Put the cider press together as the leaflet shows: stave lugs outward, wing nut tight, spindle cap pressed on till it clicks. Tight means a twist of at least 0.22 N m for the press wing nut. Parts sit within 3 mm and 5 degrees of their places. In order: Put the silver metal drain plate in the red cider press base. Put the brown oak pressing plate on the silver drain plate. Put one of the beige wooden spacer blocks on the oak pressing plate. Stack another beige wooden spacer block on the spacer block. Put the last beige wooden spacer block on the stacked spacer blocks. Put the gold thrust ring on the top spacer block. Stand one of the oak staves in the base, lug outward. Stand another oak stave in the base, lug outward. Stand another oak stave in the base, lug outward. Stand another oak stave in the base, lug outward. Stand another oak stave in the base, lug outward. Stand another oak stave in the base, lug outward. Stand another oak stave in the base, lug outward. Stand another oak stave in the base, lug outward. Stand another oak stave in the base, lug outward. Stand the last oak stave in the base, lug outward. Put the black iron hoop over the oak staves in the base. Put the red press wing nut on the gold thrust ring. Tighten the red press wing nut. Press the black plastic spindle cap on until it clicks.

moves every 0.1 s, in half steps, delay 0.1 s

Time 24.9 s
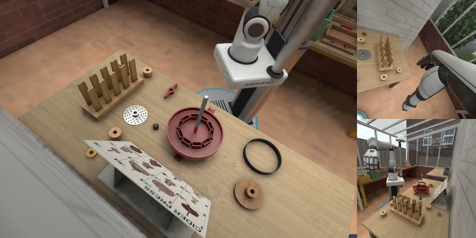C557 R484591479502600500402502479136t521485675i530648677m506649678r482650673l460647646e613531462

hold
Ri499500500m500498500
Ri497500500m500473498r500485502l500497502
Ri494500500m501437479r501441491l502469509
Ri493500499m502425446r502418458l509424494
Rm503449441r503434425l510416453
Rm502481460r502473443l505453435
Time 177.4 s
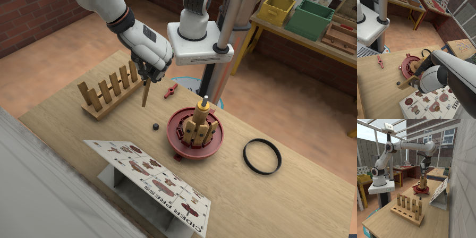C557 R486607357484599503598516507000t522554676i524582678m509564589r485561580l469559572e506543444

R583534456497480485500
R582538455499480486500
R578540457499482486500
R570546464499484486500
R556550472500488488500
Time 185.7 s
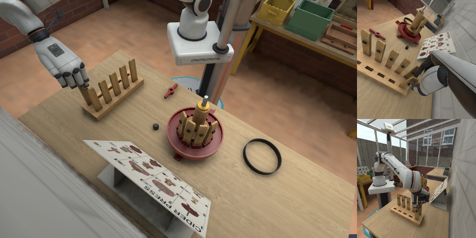C557 R408648385499600502581502442005t521547677i522586678m509562605r486557594l469556584e466567454

Rt500504500i501494500
Rt500504500i501494500
Rt500500499i500498500
R501498503t501505498i501494498m500500499r500500499l501500499
Rt501512496i502489495m500500496r500500496l501501496
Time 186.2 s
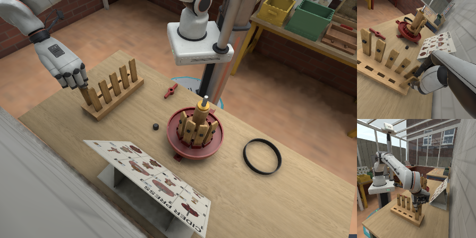C557 R408648385499600502581502442000t521550677i523580679m509562605r486557594l469556584e466567454

Rt501516495i502486494m500500495
Ri502487495m500500495r500500496l501501496
R502494501m500500496r500500496l501501497
R502474501t502514496m500500496r500500496l500501497
R503450502m500500496r500501496l500500497
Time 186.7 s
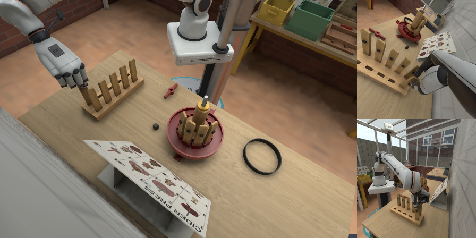C557 R408647385499600502581502442000t521552676i523579678m509562597r486557587l470558578e466567454

R510428503502498504500m500500496r500501496l500501497
R520416502507496508500m500500496r500501496l500501497
R535406500512496516500m500500496r499501496l500501497
R547398499514494520500
R557398498516492521500m500501497r499502498l500501498
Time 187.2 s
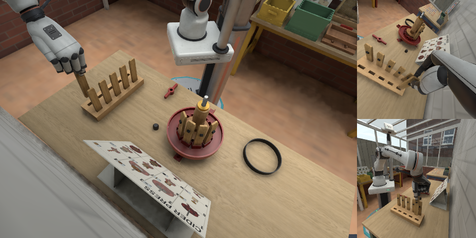C557 R413627385490599507582512444000t521552676i523579678m510563591r486558581l469559573e472558455

R563408495515492518500
R576418489513492517500
R585428485511492513500
R595442479507492508500
R600460475503492502500
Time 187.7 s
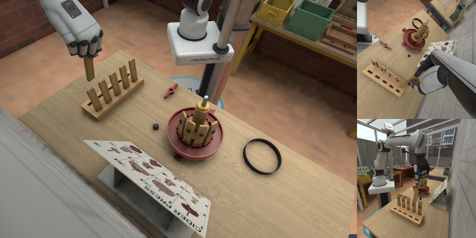C557 R432604381473595516582531453000t521552676i523579678m510564589r486560580l469560572e491542457

R602478472502492497500
R603492470497492494500
R603502470496494491500
R605508471495494488500
R602516467494494487500
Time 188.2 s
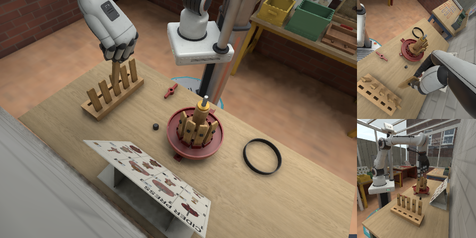C557 R459601373475596514586528458000t521552676i523579678m510564589r486560580l469560572e504535459

R603522465492492486500
R602524467493494484500
R600526468493494484500
R597528469491494483500
R597532469491494483500
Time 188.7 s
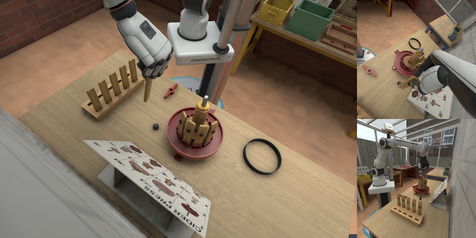C557 R489609362487599507592514463000t521552676i523579678m510564589r486560580l469560572e512533458

R595538468491494483500
R592542470493494484500
R582548474493496484500
R569552478494496487500
R539548488495498493500
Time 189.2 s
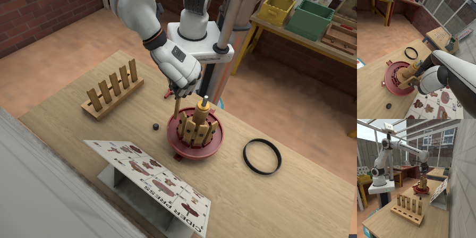C557 R510620355499600502594502467000t521552676i523579678m510564589r486560580l469560572e515534455

R515536497
R502520504
R499506502
hold
R499498502498500499500
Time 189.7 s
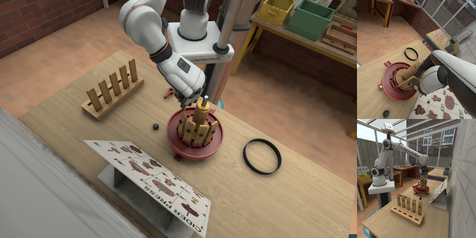C557 R514626353501600501594500467000t521552676i523579678m510564589r486560580l469560572e515535452

hold
hold
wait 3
R499500502
hold
hold
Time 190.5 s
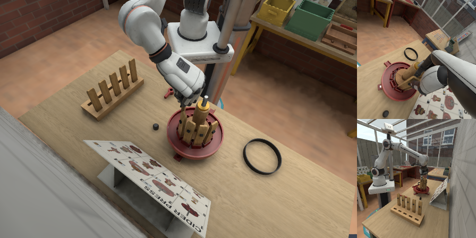C557 R514627353501600500594499467000t521552676i523579678m510564589r486560580l469560572e515535452

hold
R501500503
R500504504502500504500
R500508504
R501508503
R501510503
R499508502
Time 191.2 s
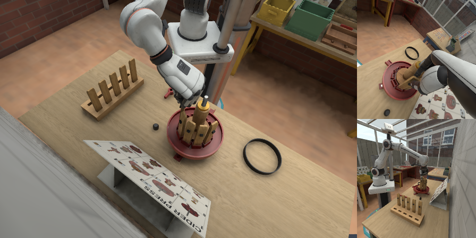C557 R514628354500600502595501467000t521552676i523579678m510564589r486560580l469560572e515535452

R499508502
R499508502
R501510503
R501508503
R501508503
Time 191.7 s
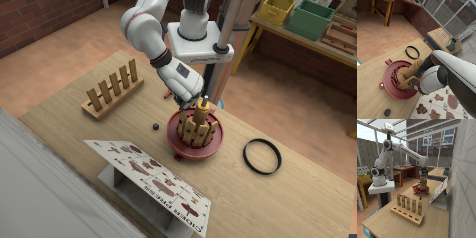C557 R513631354500600502594501467000t521552676i523579678m510564589r486560580l469560572e515536451

R499508502
R499510502
R500508504
R500508504t502507498i501493498
R499508502t500501500i500499500
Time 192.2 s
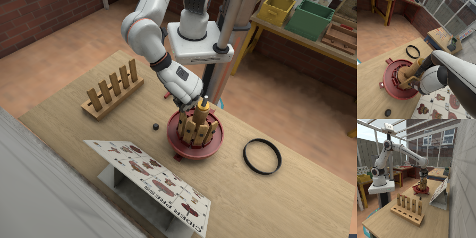C557 R513634354500600502595501467000t521552676i523579678m510564589r486560580l469560572e514537450

R499506502t500499500i500501500
Rt500498500i500501500
R501498503t500498500i500502500
Rt500498500i500502500
hold
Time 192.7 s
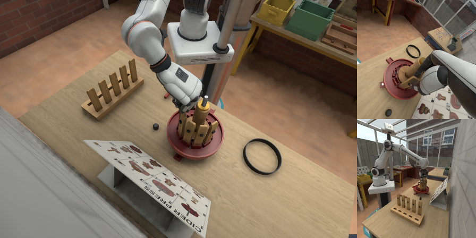C557 R513636354500600502595501467002t521549676i523582678m510564589r486560580l469560572e514537450

Ri499503500m500499506r500500504l501498504
Rr500498505l500498504
R498484503m500497507r501496506l501497508
R495458504i500501500m499499508r500498508l500499505
R482442522498502499500t500496500i499504500m499500507l500501504
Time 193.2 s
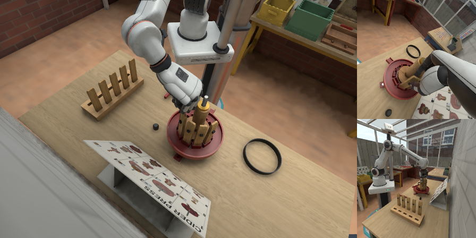C557 R513635354500600502595501467004t521548676i522585678m510562596r486557585l469557577e514537450

R461450551500506500500m499502505r500501505l501500502
R441466574501510498500m500500503r500500503l501500502
R431482583501510498500i500501500m500500503
R428496588502510501500t500499500r500500501l500499502
R429504590503510502500
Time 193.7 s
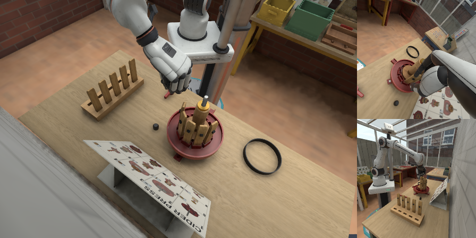C557 R501624367500600500592500462010t521544676i522589678m509561604r486557593l469557582e514530463

R429508590503508502500
R429510590504508500500
R430512589504510500500l501500501
R431512587503510502500
R431514587503510502500
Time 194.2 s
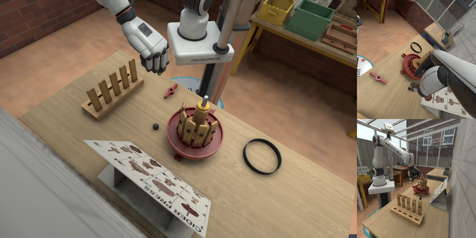C557 R480626394500600500588500452011t521543676i522590678m509562605r486557593l470556584e513526477

R431516587503508502500
R431520587503508502500
R431524587503510502500
R436532583504510500500
R445542574504508500500
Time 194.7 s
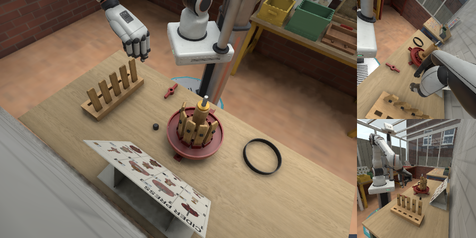C557 R464630414499600500584500445011t521543676i522590678m509562605r486557594l470556585e511526482

R461546556503504502500
R482540527
R496528507
R502514501
hold
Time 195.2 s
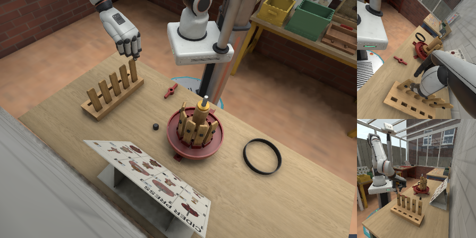C557 R455641425500600501581501442011t521543676i522590678m509562605r486557594l470556585e504527482

R501498503
hold
R501506503
R500518504
R498528503
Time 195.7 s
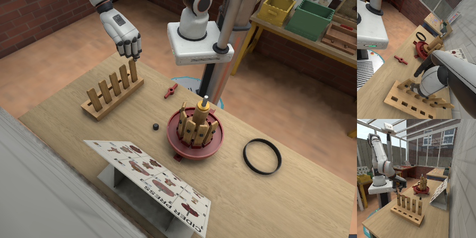C557 R455642426499600502582502442011t521543676i522590678m509562605r486557594l470556585e504528481

R498528503
R499524502t500504500i500494500
R501516503
R502508501i500494500
Rt500503500i501494500
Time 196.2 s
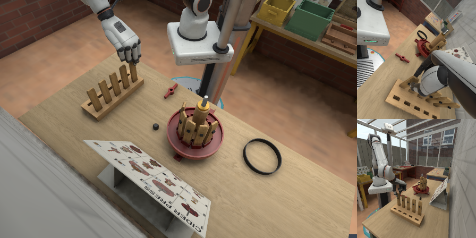C557 R454648426499600502582502442006t521546676i522585678m509562605r486557594l470556585e501529480

Rt500503500i501494500
R501498503t500503501i501494500
Rt500499500i500498499
Rt501505498i501493497m500500499r500500499l500500499
Rt502512496i502489496m500499495r500500496l500500496
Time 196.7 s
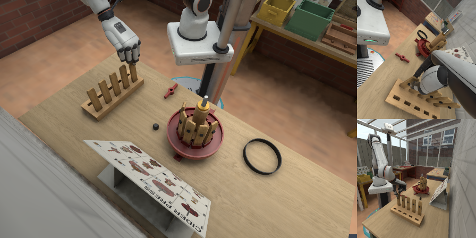C557 R454649426499600502582502442001t521548677i523579679m509562605r486557594l470556585e501529480

Rt501516495i502487495l501500496
Rm500500495r500500496l501501496
R501486503i502487495m500500495r500500496l501501496
R501464503r500500496
R507446495500502500500t502514496m500500496r500501496l500501497
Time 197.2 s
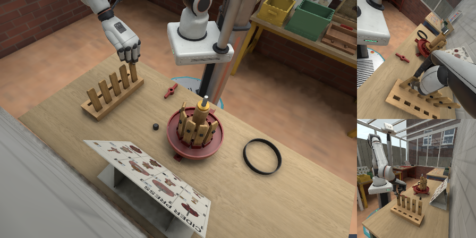C557 R454648426499600502582502442000t521550676i523577678m509561598r486557588l470557579e501529480

R523440484m500500496r500501496l500501497
R541442466500506500500
R557452450500508500500m500500496r499501497l500501497
R568460438499510497500
R573466431499510497500m500501497r499502498l500501498
